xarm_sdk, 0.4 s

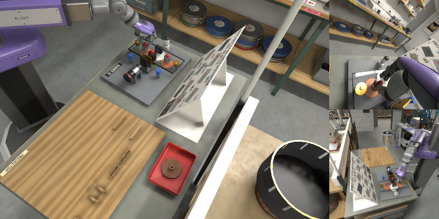R 298 603 91, 0 0 -100, 43 90 0, 19, tips 15 32 122, 24 65 123, 6 65 123, -8 31 74, -18 33 67. Base. Camera 1034 111 842, -42 37 -83, 59 80 6
arm.set_servo_cartesian([298.1, 602.7, 91.1, -179.8, 0.0, 154.2])
arm.set_gripper_position(171)
arm.move_thumb(14.9, 31.5, 121.7)
arm.move_index(23.7, 65.2, 123.2)
arm.move_middle(6.0, 65.3, 122.8)
arm.move_ring(-8.4, 30.6, 74.4)
arm.move_little(-18.5, 32.6, 66.9)
base.move(0.0, 0.0, 0.0)

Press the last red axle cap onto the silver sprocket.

arm.set_servo_cartesian([297.4, 603.1, 87.0, -179.9, 0.0, 154.2])
arm.set_gripper_position(188)
arm.move_thumb(15.0, 30.5, 121.7)
arm.move_index(23.6, 61.5, 122.4)
arm.move_middle(6.0, 66.6, 122.9)
arm.move_ring(-9.1, 31.3, 76.5)
arm.move_little(-17.5, 32.7, 70.8)
base.move(0.0, -0.1, 0.0)
